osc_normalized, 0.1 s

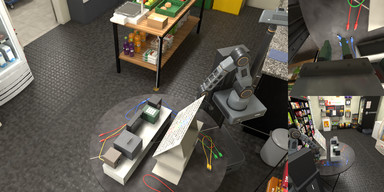R 5 -301 167, -1 0 -100, 51 -86 0, 30. Base. Camera 1018 -1087 1535, -66 22 -72, 31 95 1

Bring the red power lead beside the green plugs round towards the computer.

[0.077, 0.035, 0.001, -0.004, -0.004, 0.113, 0.37, 0.000, 0.000, 0.000]
